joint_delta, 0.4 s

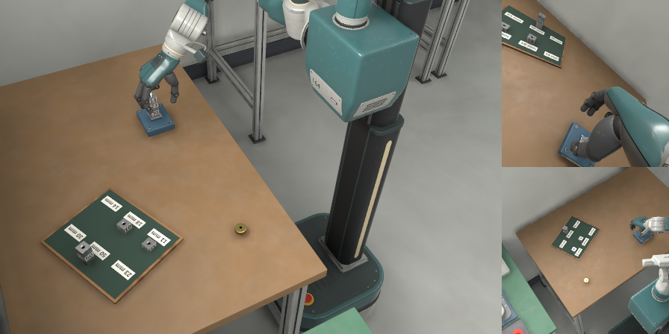R joints 77 81 -75 135 -120 70 -124, 440 -236 120, 0 0 -100, 100 5 0, 53, tips 15 13 124, 24 81 126, 6 81 126, -10 40 64, -22 40 57. Torso joints 672. Base. Camera 720 776 975, -33 -60 -73, -89 47 1

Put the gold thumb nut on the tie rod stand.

R519309444545404635695501t500500500i500500500m500500500r500500501l500500501 B500500500
